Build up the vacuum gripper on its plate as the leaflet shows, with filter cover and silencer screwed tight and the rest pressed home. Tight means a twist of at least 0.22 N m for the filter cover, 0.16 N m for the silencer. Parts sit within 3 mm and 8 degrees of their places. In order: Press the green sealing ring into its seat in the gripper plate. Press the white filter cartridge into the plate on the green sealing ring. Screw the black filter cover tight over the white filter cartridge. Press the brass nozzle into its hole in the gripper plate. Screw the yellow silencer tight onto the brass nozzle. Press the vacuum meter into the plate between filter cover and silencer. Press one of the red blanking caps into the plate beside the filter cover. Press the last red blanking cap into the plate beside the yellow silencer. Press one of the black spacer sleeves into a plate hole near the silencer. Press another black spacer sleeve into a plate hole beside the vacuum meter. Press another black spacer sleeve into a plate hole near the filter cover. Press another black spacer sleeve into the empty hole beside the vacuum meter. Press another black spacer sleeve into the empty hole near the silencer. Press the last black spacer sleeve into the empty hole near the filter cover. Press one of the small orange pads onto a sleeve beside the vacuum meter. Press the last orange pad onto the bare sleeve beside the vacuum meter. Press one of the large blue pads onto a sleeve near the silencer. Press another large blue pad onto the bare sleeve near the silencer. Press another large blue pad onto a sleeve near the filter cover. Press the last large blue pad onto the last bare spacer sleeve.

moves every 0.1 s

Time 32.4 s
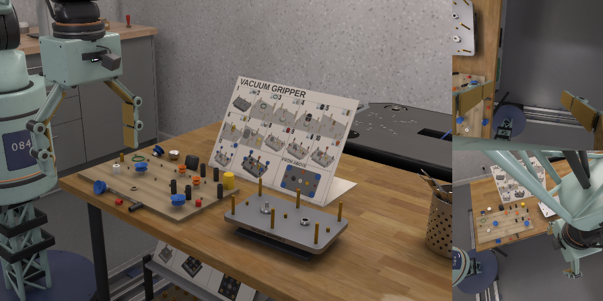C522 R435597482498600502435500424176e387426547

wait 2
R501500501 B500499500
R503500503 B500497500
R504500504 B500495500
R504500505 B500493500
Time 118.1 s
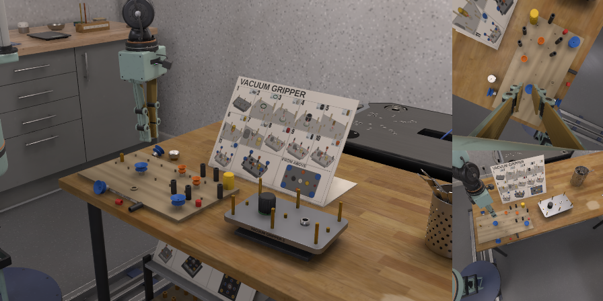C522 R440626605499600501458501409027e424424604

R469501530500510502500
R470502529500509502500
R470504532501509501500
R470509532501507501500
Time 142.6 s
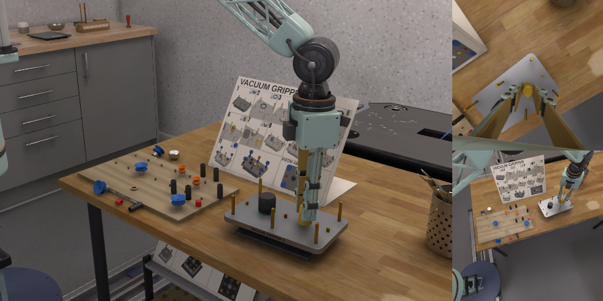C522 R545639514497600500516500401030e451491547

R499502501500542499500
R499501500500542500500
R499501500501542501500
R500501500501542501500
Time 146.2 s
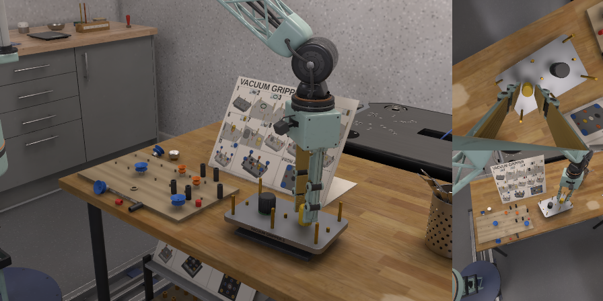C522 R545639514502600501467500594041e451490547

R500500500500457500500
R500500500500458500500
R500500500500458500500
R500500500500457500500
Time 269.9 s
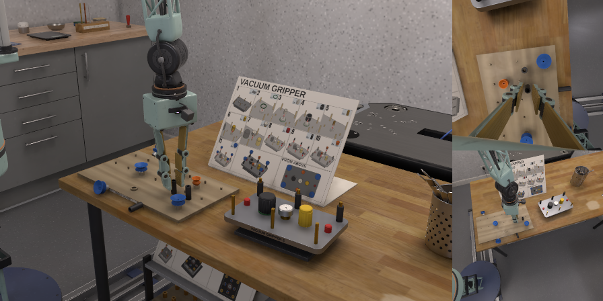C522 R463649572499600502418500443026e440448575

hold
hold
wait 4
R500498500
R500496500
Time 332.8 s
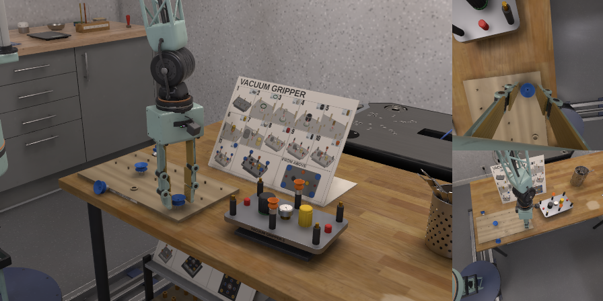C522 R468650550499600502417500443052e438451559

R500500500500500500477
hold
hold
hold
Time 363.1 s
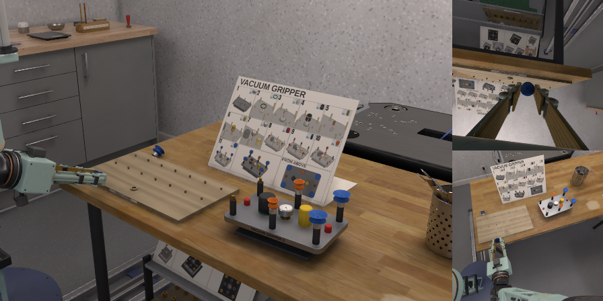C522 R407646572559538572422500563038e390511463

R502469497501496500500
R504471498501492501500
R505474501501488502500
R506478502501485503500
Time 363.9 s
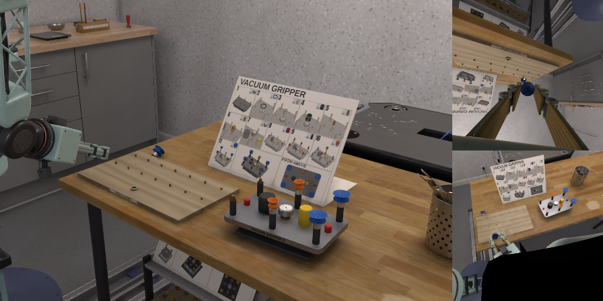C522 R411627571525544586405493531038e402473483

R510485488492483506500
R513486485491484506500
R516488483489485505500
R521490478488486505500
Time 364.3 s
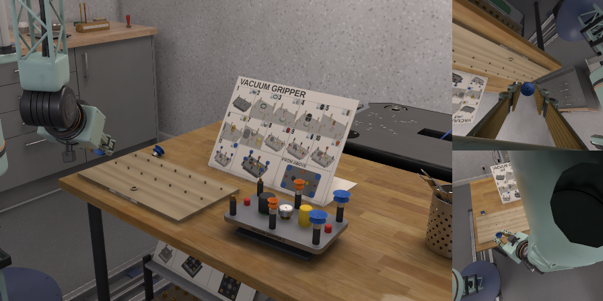C522 R416621564502557582401488511038e408455500

R524491476486487504500
R528492473485488504500
R531493472484489503500
R537495471483490501500
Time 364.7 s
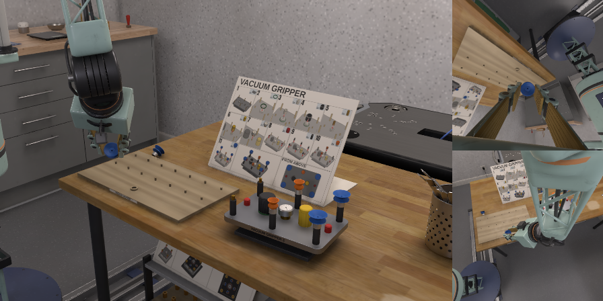C522 R428618553486572568401484497038e412444515

R541497471483491500500
R544497472483492499500
R546498473483493498500
R548499476483494497500
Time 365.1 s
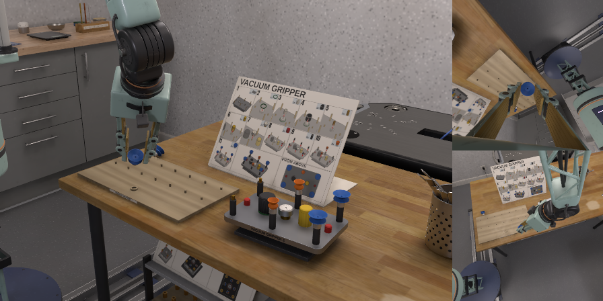C522 R444617542480584551402483490038e416439528

R549501478483495496500
R550502479484496494500
R550502481485496493500
R551502483485497493500
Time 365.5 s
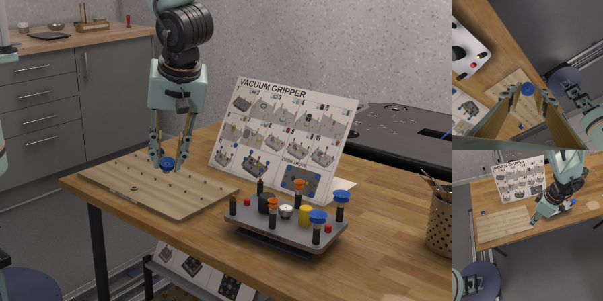C522 R467617533483594530402487486038e421438537

R552503485486497493500
R552503487486498492500
R552503489487498491500
R550503492488498490500
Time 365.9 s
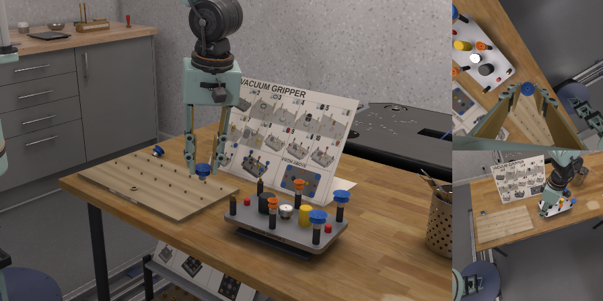C522 R486618528490598515401492485038e427441545

R547505494489498491500
R536510496492499493500
R526514497495499495500
R514516498
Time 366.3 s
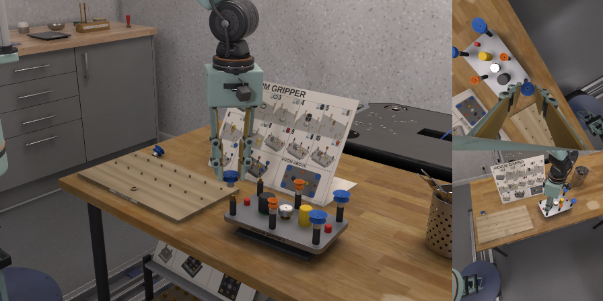C522 R502621526498600504401498484038e432445551

R505515500499500498500
R500512501
R499508500
hold
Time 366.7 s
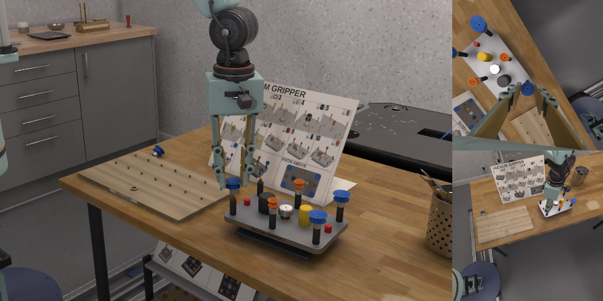C522 R503625526499600503401500483038e434448550

R500501500
hold
hold
R501501500
hold
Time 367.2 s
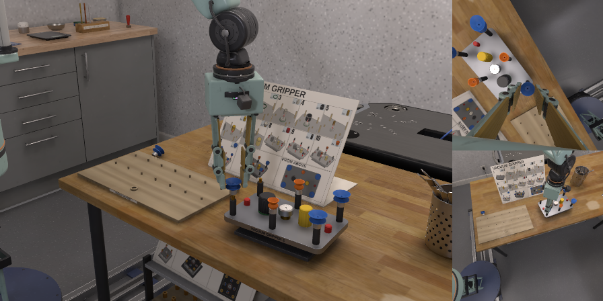C522 R503626526499600503401500484038e434448550

R501502500499500501500
R500503500
R500503501
R500503501
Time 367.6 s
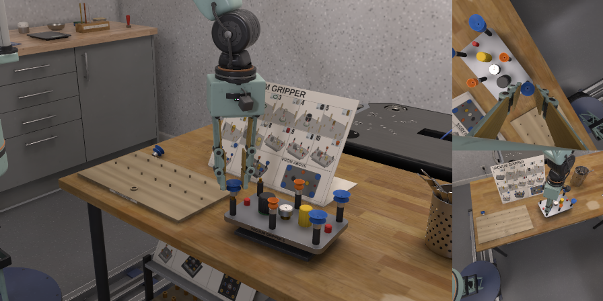C522 R503627526499600502401499484038e435449551

R500503500
R500504500
R500504500
R500505500
R500506500
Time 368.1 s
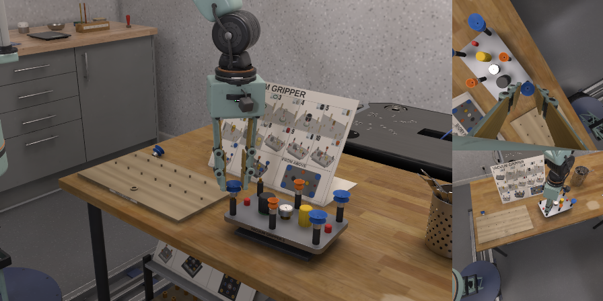C522 R503627526498600502401499484038e435450551

R500507500
R500508500
R500509500
R500505500
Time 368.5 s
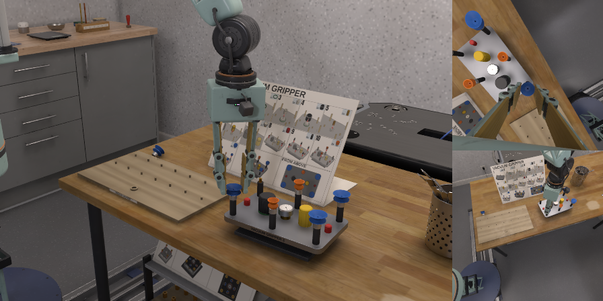C522 R503629526498600502401499484038e436452550

R500502500
R500503500
R500504500
R500505501
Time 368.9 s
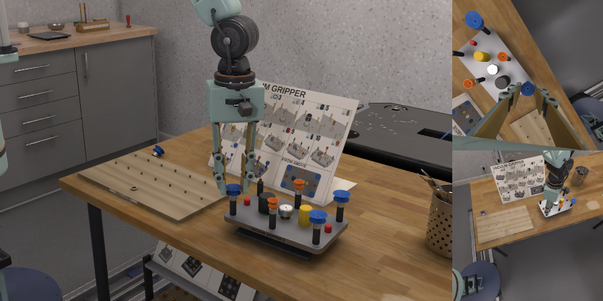C522 R503630526499600502401499484038e436451550

hold
hold
R501503500
R501501500
R501499500
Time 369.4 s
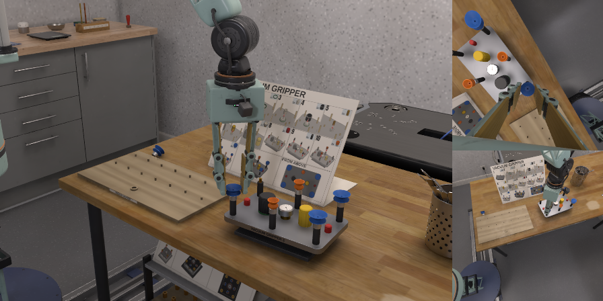C522 R503630526499600502401499484038e436451550

R501498500
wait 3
R501499501500500500515
R501500501500500500514
hold
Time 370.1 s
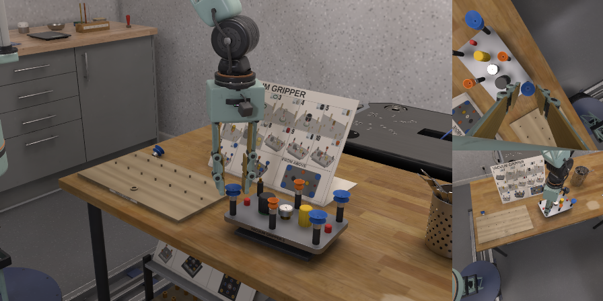C522 R503630526499600502401499483051e436451550

hold
R499499500
R500498500
R500496500
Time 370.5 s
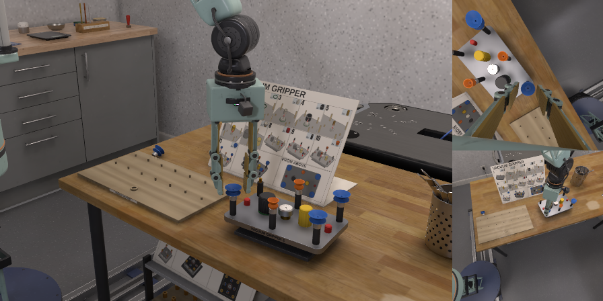C522 R503629526499600502401499483052e436451551

R500491499
R499486499
R499485500
R500488501
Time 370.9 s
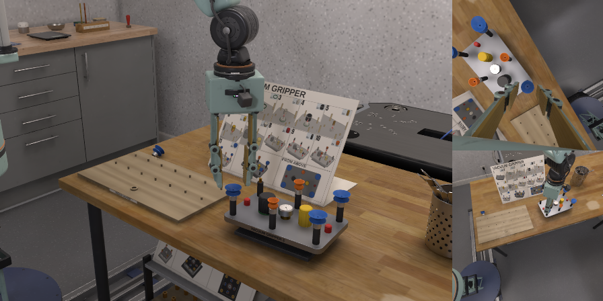C522 R503625526499600502401499483052e434448551

R501493500
hold
R500500500
hold
hold
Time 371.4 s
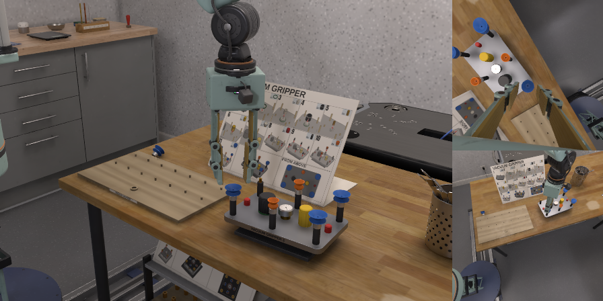C522 R503623526499600502401499483052e433447551

R498497502500498500500
R494494506500494500500
R488490512499489501500
R483488518498485501500
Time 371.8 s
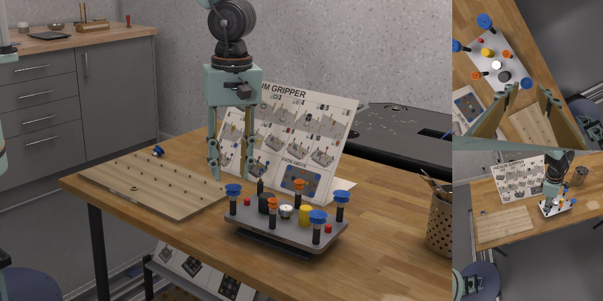C522 R501621528498600502403499475052e432443553

R479488524498482502500
R475488528498481504500
R473492533498481505500
R470494538497481506500
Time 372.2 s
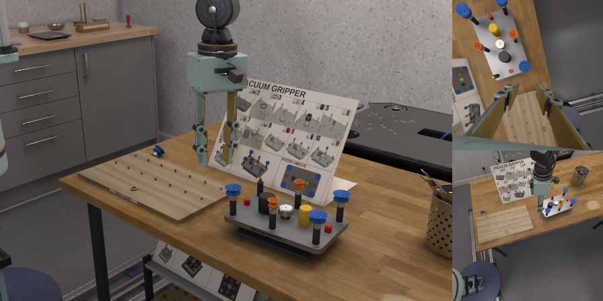C522 R492616538496600498411496454052e428434562

R468495541497481507500
R467497543497481508500
R468498544497481508500
R468499545497482508500
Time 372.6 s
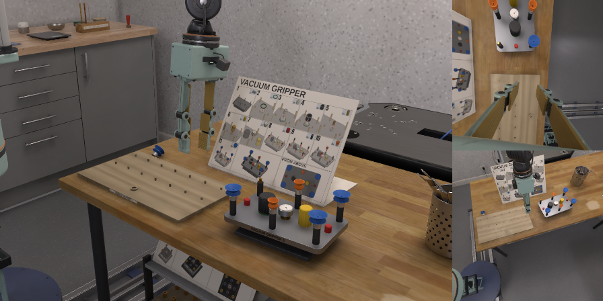C522 R477614557490599490431486429052e426428577

R470501546497482510500
R470502547497482511500
R473504548497483511500
R474506548497483511500
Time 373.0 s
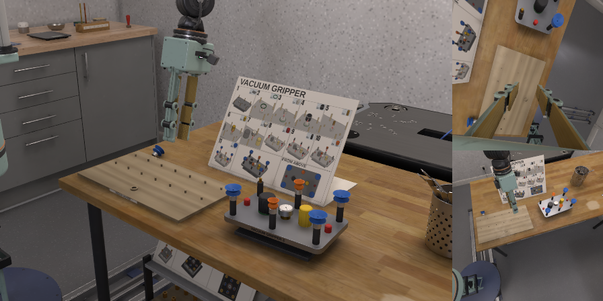C522 R465615576482597481454475415052e427427594

R476508549497484512500
R477509549497484513500
R480509548497484513500
R483510546497485513500
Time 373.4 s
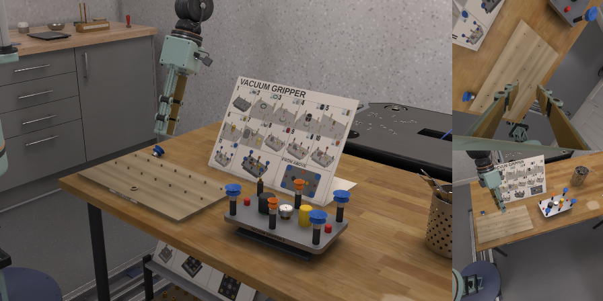C522 R455618596473592470480465409052e430432615

R486511545498485514500
R488512545499485514500
R492514545499486514500
R494515545499486514500
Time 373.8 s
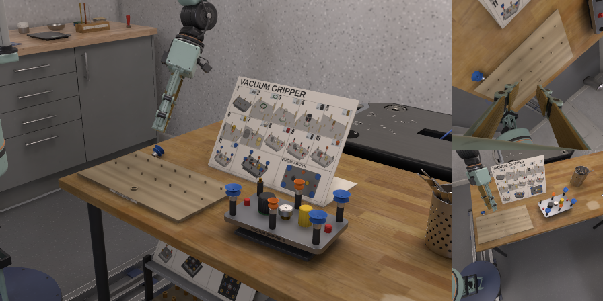C522 R450623614464584460508460409052e433442636

R497517545499487515500
R498517544499487516500
R500518541499487516500
R501518537500488516505
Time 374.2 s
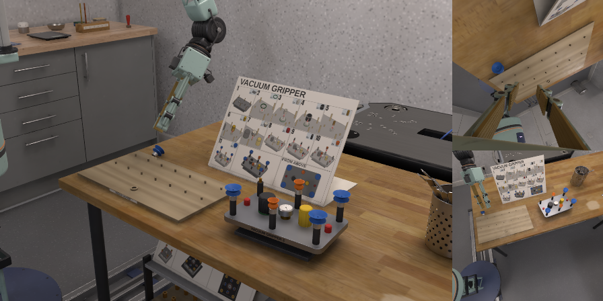C522 R448629631457576451531462413052e436459655

R501518533500489516500
R501519530501489516500
R501519526501489516500
R501519523501489516497
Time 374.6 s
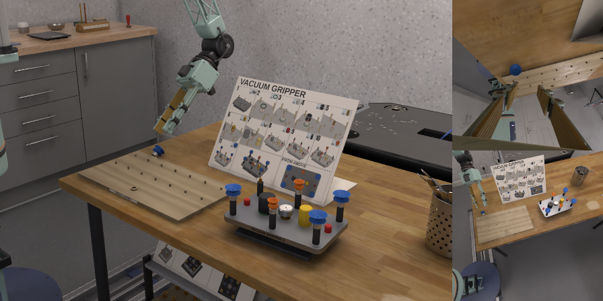C522 R449637646449563442556473422057e439479668

R501519520501490517500
R502519518501490517500
R502520513501491517500
R500520509501492515500
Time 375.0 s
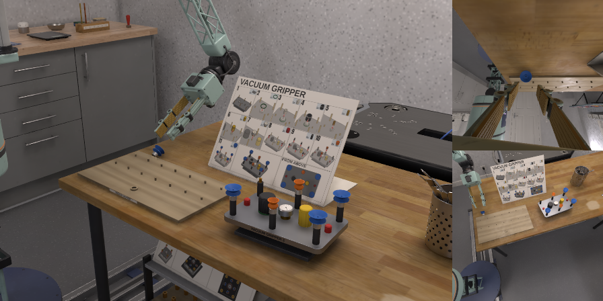C522 R449644653444550434571490431054e440500677

R497521502501494512500
R494519495501496508500
R492517490
R492513489
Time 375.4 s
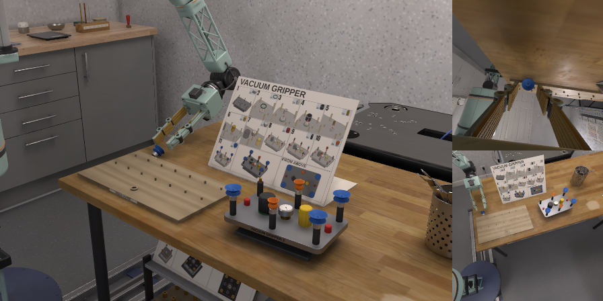C522 R447652653442543431576500435054e441513679

R492509491
R494507493
R496504496
R498502498500500500500
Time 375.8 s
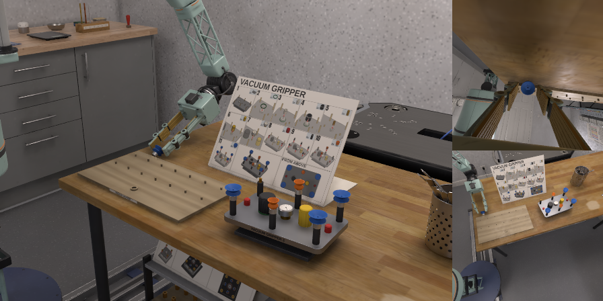C522 R444655649442544431576500435054e442513678

R499501499
hold
hold
hold
R500500500500500500475
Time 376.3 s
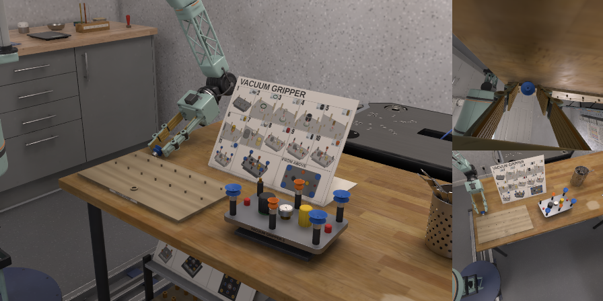C522 R444655649442544431576500435054e442513678

hold
hold
hold
hold
